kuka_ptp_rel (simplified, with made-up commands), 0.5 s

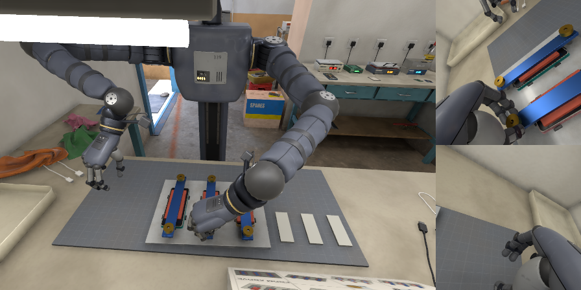R joints 107 54 -122 124 49 -74 103, 505 -253 101, 0 0 -100, 92 -40 0, 38, tips 15 20 124, 23 73 125, 7 73 125, -10 40 66, -22 39 60. L joints 77 20 -84 59 109 -63 -58, 620 33 63, 1 0 -100, -2 100 0, 12, tips 24 -33 124, 26 -63 126, 5 -58 123, -10 -42 56, -22 -41 51. Torso joints 655. Base. Camera 899 58 533, -80 -2 -60, -4 100 2

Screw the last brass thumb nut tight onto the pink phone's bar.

R: PTP_REL {A1 -0.02, A2 -0.10, A3 0.08, A4 -0.28, A5 0.18, A6 0.10, A7 -0.19}
L: PTP_REL {A1 1.15, A2 -4.75, A3 -0.51, A4 -9.58, A5 4.83, A6 -8.40, A7 -13.95}
L: GRIP(0.1)
L: SET_thumb({thumb_x -0.9, thumb_y 3.9, thumb_z 2.6})
L: SET_index({index_x 1.0, index_y -4.6, index_z 2.0})
L: SET_middle({middle_x -0.3, middle_y 0.5, middle_z -0.7})
SET_torso({t1 -0.8})
